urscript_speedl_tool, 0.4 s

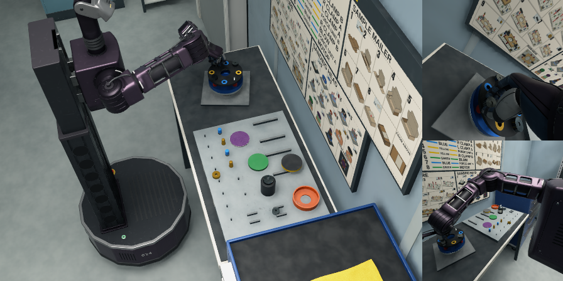R -77 1462 1574, 0 100 1, 99 0 -12, 17, tips 14 23 104, 21 52 106, 5 54 105, -8 34 48, -18 35 43. Base. Camera 1577, -5 78 62, 100 7 0

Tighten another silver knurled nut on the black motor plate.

speedl(in_tool([0.001, -0.002, 0.001, 0.00, 0.01, 0.69]), a=5)
rq_move(247)
set_thumb([0.000, 0.000, 0.000])
set_index([0.000, 0.000, 0.000])
set_middle([0.000, 0.000, 0.000])
set_ring([0.000, 0.002, -0.002])
set_little([0.000, 0.000, 0.000])
set_base([0.000, 0.000, 0.000])
